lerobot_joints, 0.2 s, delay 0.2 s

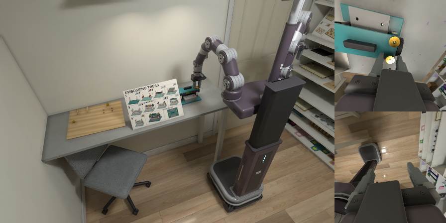R joints 59 1 19 107 0 53 -59, 230 -470 328, 0 0 -100, 0 -100 0, 94. L joints 6 33 32 85 0 30 -6, 468 231 115, 0 0 -100, 0 -100 0, 37. Torso joints 906. Base. Camera -843 915 1094, 73 -22 -65, -34 -94 -5
{"right_j1.pos": 59.0, "right_j2.pos": 0.6, "right_j3.pos": 19.3, "right_j4.pos": 106.8, "right_j5.pos": -0.2, "right_j6.pos": 53.1, "right_j7.pos": -58.9, "right_grip.pos": 100, "left_j1.pos": 5.9, "left_j2.pos": 33.2, "left_j3.pos": 32.2, "left_j4.pos": 84.9, "left_j5.pos": -0.4, "left_j6.pos": 29.8, "left_j7.pos": -5.5, "left_grip.pos": 39, "t1.pos": 906.5, "forward.pos": 0.0, "left.pos": 0.0, "turn_left.pos": 0.0}

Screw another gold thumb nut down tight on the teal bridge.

{"right_j1.pos": 59.0, "right_j2.pos": 0.5, "right_j3.pos": 19.3, "right_j4.pos": 106.8, "right_j5.pos": -0.2, "right_j6.pos": 53.1, "right_j7.pos": -59.0, "right_grip.pos": 100, "left_j1.pos": 5.9, "left_j2.pos": 32.8, "left_j3.pos": 32.2, "left_j4.pos": 85.3, "left_j5.pos": -0.4, "left_j6.pos": 29.9, "left_j7.pos": -5.6, "left_grip.pos": 39, "t1.pos": 906.5, "forward.pos": 0.0, "left.pos": -0.2, "turn_left.pos": 0.0}
